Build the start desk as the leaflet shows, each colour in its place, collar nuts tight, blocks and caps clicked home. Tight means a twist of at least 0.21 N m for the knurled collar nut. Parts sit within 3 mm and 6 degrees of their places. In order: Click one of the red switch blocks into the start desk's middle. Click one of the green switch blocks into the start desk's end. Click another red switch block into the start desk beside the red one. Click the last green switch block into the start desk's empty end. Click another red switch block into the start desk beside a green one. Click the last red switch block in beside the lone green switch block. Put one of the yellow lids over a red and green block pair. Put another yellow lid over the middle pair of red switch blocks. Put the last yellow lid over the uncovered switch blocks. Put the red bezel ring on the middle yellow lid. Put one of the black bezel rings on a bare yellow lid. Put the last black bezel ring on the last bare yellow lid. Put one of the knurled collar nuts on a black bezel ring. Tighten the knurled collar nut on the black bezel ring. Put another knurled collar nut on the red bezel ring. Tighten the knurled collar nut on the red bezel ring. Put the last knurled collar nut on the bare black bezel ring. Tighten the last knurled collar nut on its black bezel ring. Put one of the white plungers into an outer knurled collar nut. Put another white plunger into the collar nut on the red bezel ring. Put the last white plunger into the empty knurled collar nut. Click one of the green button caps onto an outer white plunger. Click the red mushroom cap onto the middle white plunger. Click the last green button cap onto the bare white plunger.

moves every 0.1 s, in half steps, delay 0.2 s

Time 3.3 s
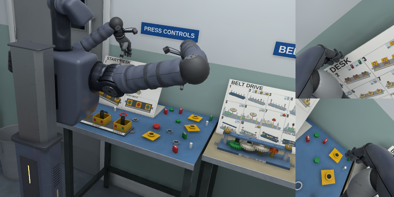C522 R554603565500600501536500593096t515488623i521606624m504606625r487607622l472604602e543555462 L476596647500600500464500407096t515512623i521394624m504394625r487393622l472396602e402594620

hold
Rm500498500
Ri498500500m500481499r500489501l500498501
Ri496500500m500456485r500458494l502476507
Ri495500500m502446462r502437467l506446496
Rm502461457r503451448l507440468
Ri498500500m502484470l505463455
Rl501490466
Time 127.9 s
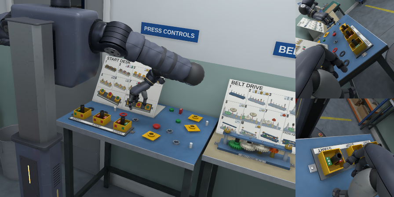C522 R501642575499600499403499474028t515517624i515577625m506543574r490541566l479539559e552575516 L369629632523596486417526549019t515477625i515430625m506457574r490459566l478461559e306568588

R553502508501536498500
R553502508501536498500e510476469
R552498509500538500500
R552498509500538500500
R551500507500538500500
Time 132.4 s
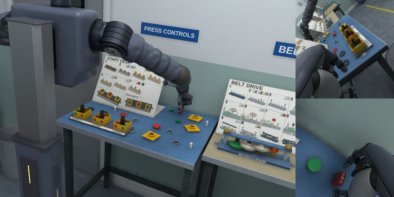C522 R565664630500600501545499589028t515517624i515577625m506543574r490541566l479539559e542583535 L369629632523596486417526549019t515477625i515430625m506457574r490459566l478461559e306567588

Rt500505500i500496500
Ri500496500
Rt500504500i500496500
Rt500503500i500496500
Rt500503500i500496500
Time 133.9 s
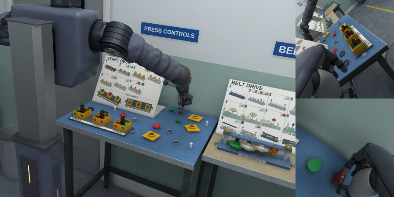C522 R565663630500600501545499589010t515529624i515565625m506544573r490541564l479539558e542583535 L369629632523596486417526549019t515477625i515430625m506457574r490459566l478461559e306567588

Ri499473488m500500497l501501498
Rt509524491i491474488m500500497r499500497l500500498
Rt514523491i489475488m500500497l500500498
R500498500t517523491m500500497r500500497l500500498
R500488496t514528489i502475489m500500497l500501498
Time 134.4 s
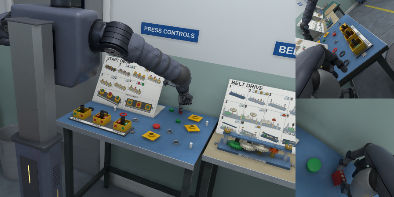C522 R565663630500600501545499589006t507532623i522563625m506544568r490540560l479539555e542583535 L369629632523596486417526549019t515477625i515430625m506457574r490459566l478461559e306567588

R501476494
R499466486500498500500t500528489i504476490m500501498r500501498l500501498
R492462473500496500500t497527490m500501498
R485468451500492500500
R479476432499488502500t496527490r499501499l500501499
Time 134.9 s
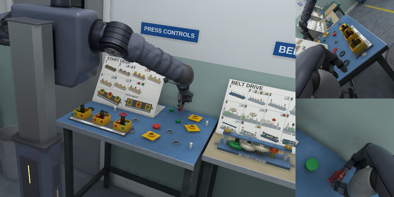C522 R565658627501600501544499590009t523530624i515563625m506544564r490541557l479541552e545581532 L369629632523596486417526549019t515477625i515430625m506457574r490459566l478461559e306567588

R474484416499484502500
R470488412499482502500
R461490416499484502500
R449486425499486502500e515466433
R436484437499488502500
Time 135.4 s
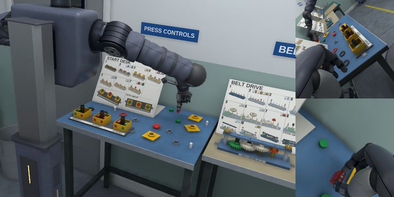C522 R558652607501600500532499595010t519530624i515564625m506545563r490542556l478542551e553575512 L370629632523596486417526549019t515477625i515430625m506457574r490459566l478461559e306568588

R426482447499492502500
R419480452500494500500t499527490i505474490r500501500
R415480450500494500500
R414480452499494502500
R414478457499494502500
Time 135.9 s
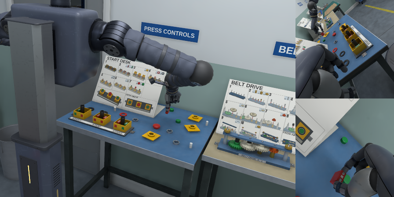C522 R539647591501600501524499597010t518530624i515564625m506545563r490542556l478542550e556568497 L369629632523596486417526549019t515477625i515430625m506457574r490459566l478461559e306567588

R414482466
R411486475
R405492491497502501500e492536532
R402494502497506501500
R402494509500508500500
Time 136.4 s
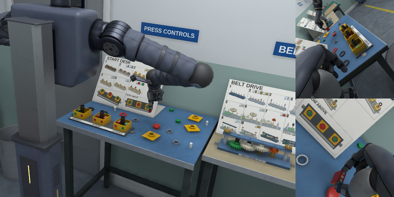C522 R515642581500600501521499598010t516530624i515564625m506545563r490543556l478542550e555569493 L369629632523596486417526549019t515477625i515430625m506457574r490459566l478461559e306567588

R403496512500508500500
R403498512500508500500
R401498511500508500500e448574572
R400498510500508500500
R399496512500508500500
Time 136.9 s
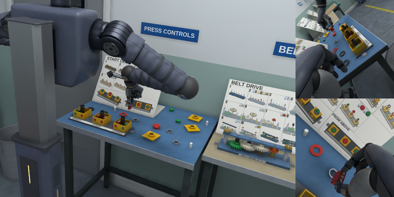C522 R488641584500600501528499596010t516530624i515564625m506545563r490543556l478542550e547587508 L369629632523596486417526549019t515477625i515430625m506457574r490459566l478461559e306567588

R400498510498508499500e419564575
R400498510498508499500t501527490i505473489
R402498514500508500500
R403502516500506500500e408536558
R403504516500506500500
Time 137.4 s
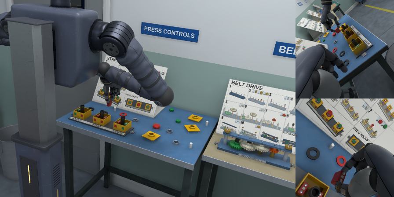C522 R460640587500600500536500593010t516530624i515564625m506545563r490543556l478542550e526606528 L369629632523596486417526549019t515477625i515430625m506457574r490459566l478461559e306567588

R407506517500506500500
R419512511500504500500
R436518509e440510523
R459530505500502500500
R480540503
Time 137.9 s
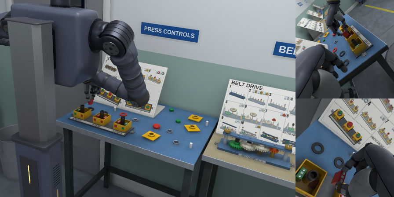C522 R435642591500600500541500591010t515530624i515564625m506545563r490543556l478542550e501614541 L369629632523596486417526549019t515477625i515430625m506457574r490459566l478461559e306567588

R490538502501500503500
R496528500
R498514499
hold
hold
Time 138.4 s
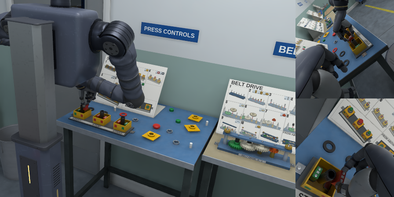C522 R431651592500600500541500591010t515530624i515564625m506545563r490543556l478542550e495616540 L369629632523596486417526549019t515477625i515430625m506457574r490459566l478461559e306567588

R500504500499502497500
R499510497500504496500
R497516496500504496500
R497518496500502496500
R499518497
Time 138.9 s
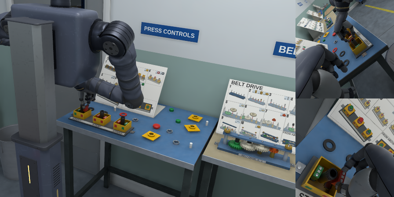C522 R430653591502600500543499590010t515530624i515564625m506545563r490543556l478542550e494616540 L369629632523596486417526549019t515477625i515430625m506457574r490459566l478461559e306567588

R498518499501500498500e499498502
R500518500
R500514500
hold
hold
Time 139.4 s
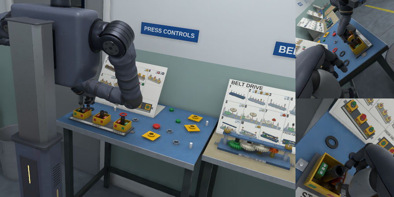C522 R430658591504600501543498590010t515530624i515564625m506545563r490543556l478542550e493616540 L369629632523596486417526549019t515477625i515430625m506457574r490459566l478461559e306567588

hold
R503502499
R503504499497500501500
R501504498
R501504498500500500500
R500504500
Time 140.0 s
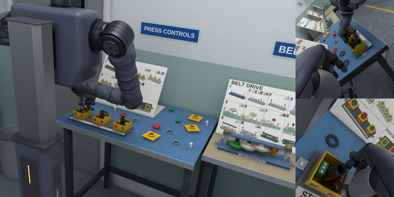C522 R431659591504600500543498590010t515530624i515564625m506545563r490543556l478542550e493617539 L369629632523596486417526549019t515477625i515430625m506457574r490459566l478461559e306567588

R500504500
R500506500
R501506498
hold
hold
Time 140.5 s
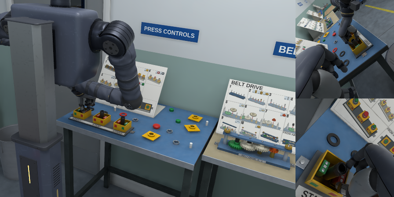C522 R430660591504600500543498590010t515530624i515564625m506545563r490543556l478542550e493617539 L369629632523596486417526549019t515477625i515430625m506457574r490459566l478461559e306567588

R500506500t504530488i506469486
R500508500t504533486i506467484
R501510498t505534485
R501512498i507467484
R501516498
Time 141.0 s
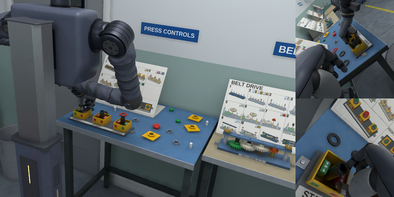C522 R430661591504600500543498590009t514530624i515564625m506545563r490543556l478542550e493617539 L369629632523596486417526549019t515477625i515430625m506457574r490459566l478461559e306567588

R501518498
hold
R501518498
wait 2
R502514496t504527490i505473489
R504510497t503520494i504480493m500501499
R503508499t502515496i503484495
